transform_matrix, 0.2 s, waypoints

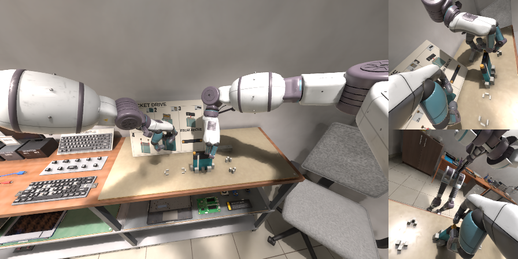R 587 -207 132, 1 1 -100, -90 43 -1, 7, tips 24 38 133, 27 76 134, 9 55 79. L 676 -10 145, 0 0 -100, -60 80 0, 13, tips 24 -34 133, 26 -82 135, 9 -54 93. Camera 204 -23 587, 77 -21 -61, -26 -97 0
right matrix: -0.428 -0.904 0.013 0.587 -0.904 0.428 0.015 -0.207 -0.019 -0.005 -1.000 0.132; gripper: 0.007; thumb: 0.024 0.038 0.133; index: 0.027 0.076 0.134; middle: 0.009 0.055 0.079
left matrix: -0.801 -0.599 -0.001 0.676 -0.599 0.801 0.001 -0.010 0.001 0.001 -1.000 0.145; gripper: 0.013; thumb: 0.024 -0.034 0.133; index: 0.026 -0.082 0.135; middle: 0.009 -0.054 0.093

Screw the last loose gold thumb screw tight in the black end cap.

right matrix: 0.072 -0.997 0.004 0.585 -0.997 -0.072 0.002 -0.207 -0.002 -0.004 -1.000 0.132; thumb: 0.024 0.039 0.133; index: 0.027 0.077 0.135; middle: 0.009 0.053 0.088
left matrix: -0.801 -0.599 -0.002 0.676 -0.599 0.801 0.000 -0.010 0.002 0.001 -1.000 0.145
